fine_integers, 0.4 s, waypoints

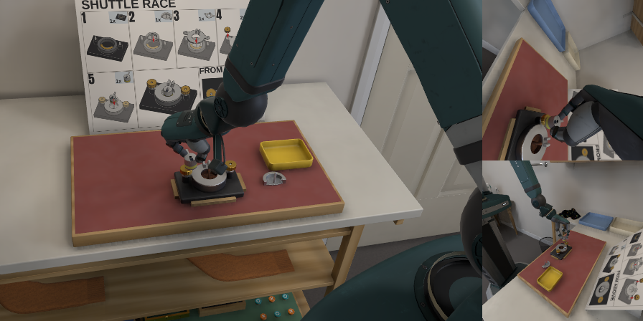R 598 42 118, 25 -35 -90, 82 58 0, 8, tips 16 30 124, 15 62 125, 7 45 62. Base. Camera -46 398 689, 63 -47 -62, -53 -84 9
59784,4153,11794,12535,24243,-2872,823,1560,3017,12386,1535,6190,12513,673,4489,6225,0,0,0

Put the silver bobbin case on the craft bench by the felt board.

62239,19152,10181,9357,25484,-2162,0,1648,4026,12137,1734,5200,12217,671,4492,6217,16,0,0
